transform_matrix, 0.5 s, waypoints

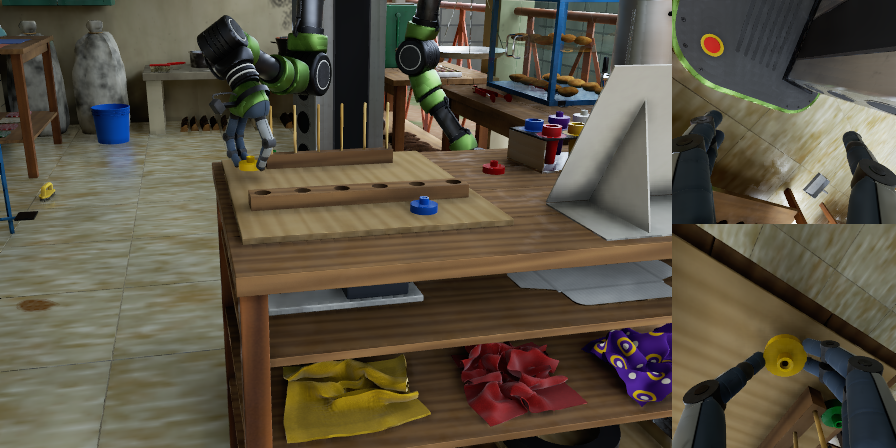R 326 -538 849, 1 -1 -100, -98 -22 0, 38, tips 0 -28 145, 12 28 146, -12 27 147. L 37 206 525, -38 -14 -91, -86 -31 41, 126, tips 0 75 145, 12 -74 147, -12 -74 146. Base. Camera 1486 -1169 1179, -76 55 -33, 58 81 1
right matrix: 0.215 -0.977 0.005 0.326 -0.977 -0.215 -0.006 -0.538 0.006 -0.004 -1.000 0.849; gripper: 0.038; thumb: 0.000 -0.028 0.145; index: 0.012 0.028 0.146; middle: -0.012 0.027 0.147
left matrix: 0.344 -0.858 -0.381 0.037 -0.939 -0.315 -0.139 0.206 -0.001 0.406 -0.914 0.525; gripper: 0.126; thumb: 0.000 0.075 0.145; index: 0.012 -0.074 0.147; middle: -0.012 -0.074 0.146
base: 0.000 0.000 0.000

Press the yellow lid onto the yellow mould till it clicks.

right matrix: 0.659 -0.749 0.065 0.423 -0.750 -0.661 -0.004 -0.356 0.045 -0.046 -0.998 0.892; gripper: 0.023; thumb: 0.000 -0.015 0.142; index: 0.012 0.017 0.144; middle: -0.012 0.016 0.144
left matrix: 0.344 -0.858 -0.381 0.037 -0.939 -0.314 -0.141 0.206 0.001 0.407 -0.914 0.525
